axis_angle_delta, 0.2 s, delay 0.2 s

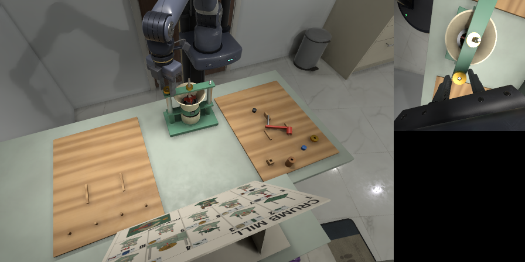R 481 -345 1046, 0 0 -100, 85 52 0, 40. Base. Camera 1036 -458 1582, -53 22 -82, 37 93 0

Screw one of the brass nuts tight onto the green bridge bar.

position: 0.1 0.0 0.0; rotation: -0.04 -0.14 0.99 1.1; gripper: 3.6
base: 0.0 0.0 0.0
